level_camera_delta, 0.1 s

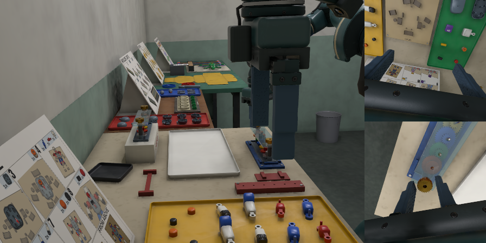R 238 347 1246, 0 100 0, -76 0 -65, 37. L 93 124 414, 0 100 0, -1 0 -100, 110. Base. Camera 429, -1 26 97, 100 4 0

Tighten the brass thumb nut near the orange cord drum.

R500500500500448500500 B500500500
